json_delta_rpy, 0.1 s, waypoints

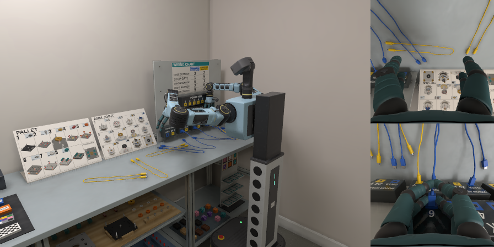R 597 -266 183, 3 0 -100, -6 100 0, 0, tips 19 -1 131, 19 8 133, -19 12 130, -19 -14 130. L 424 341 206, 27 0 -96, 0 100 0, 112, tips 19 66 131, 19 -66 131, -19 -66 131, -19 66 131. Base. Camera -795 1302 626, 71 -65 -25, -68 -73 -2

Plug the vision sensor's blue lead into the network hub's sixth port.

{"right": {"position": {"x": 5.7, "y": 0.2, "z": 0.0}, "rotation": {"roll": 0.0, "pitch": -0.1, "yaw": 0.0}, "thumb": {"thumb_x": 0.1, "thumb_y": 27.5, "thumb_z": -19.9}, "index": {"index_x": 0.0, "index_y": -40.6, "index_z": -33.7}, "middle": {"middle_x": 0.0, "middle_y": -37.2, "middle_z": -26.8}, "ring": {"ring_x": 0.0, "ring_y": 37.1, "ring_z": -25.7}}, "left": {"position": {"x": 0.0, "y": 0.0, "z": 8.0}, "grip": 0.98, "thumb": {"thumb_x": 0.0, "thumb_y": -5.0, "thumb_z": 0.0}, "index": {"index_x": 0.0, "index_y": 5.0, "index_z": 0.0}, "middle": {"middle_x": 0.0, "middle_y": 5.0, "middle_z": 0.0}, "ring": {"ring_x": 0.0, "ring_y": -4.0, "ring_z": 0.0}}, "base": {"forward": -0.3, "left": 0.0, "turn_left": 0.0}}
